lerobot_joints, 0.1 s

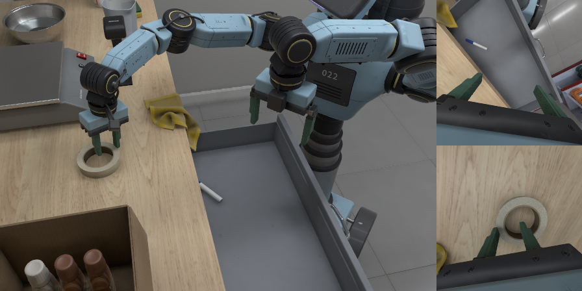R joints 109 36 -116 45 -72 85 -68, 607 -409 195, 10 -4 -99, 96 -27 10, 44. L joints 135 -2 -123 50 -36 98 -138, 487 17 380, 0 0 -100, 0 100 0, 110. Torso joints 157. Camera 1127 263 981, -61 -38 -70, -54 84 1
{"right_j1.pos": 108.9, "right_j2.pos": 35.5, "right_j3.pos": -115.9, "right_j4.pos": 44.6, "right_j5.pos": -71.5, "right_j6.pos": 85.5, "right_j7.pos": -68.2, "right_grip.pos": 40, "left_j1.pos": 134.9, "left_j2.pos": -2.5, "left_j3.pos": -123.3, "left_j4.pos": 49.8, "left_j5.pos": -35.5, "left_j6.pos": 97.9, "left_j7.pos": -137.7, "left_grip.pos": 100, "t1.pos": 157.2}

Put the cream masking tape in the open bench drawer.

{"right_j1.pos": 110.6, "right_j2.pos": 39.0, "right_j3.pos": -116.4, "right_j4.pos": 52.4, "right_j5.pos": -72.5, "right_j6.pos": 84.3, "right_j7.pos": -64.2, "right_grip.pos": 40, "left_j1.pos": 134.7, "left_j2.pos": -2.5, "left_j3.pos": -123.3, "left_j4.pos": 49.6, "left_j5.pos": -35.5, "left_j6.pos": 98.0, "left_j7.pos": -137.8, "left_grip.pos": 100, "t1.pos": 157.2}
